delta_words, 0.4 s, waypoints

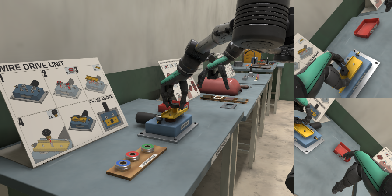R 292 181 1127, 0 100 0, -92 0 40, 96, tips 15 -12 123, 24 105 124, 6 106 125, -10 40 67, -21 39 60. L 103 217 923, 0 100 -1, 65 -1 -76, 45, tips 15 -17 124, 24 -76 125, 6 -77 125, -10 -41 65, -21 -39 58. Base. Camera 319, 0 20 98, 100 0 0

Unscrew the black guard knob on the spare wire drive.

R away 1 tipaway 0t500500500i499500500r500499500l501500501 L left 1 away 1 cw 39t500500500i500500500m499499500r500500500l500500501 B500500500
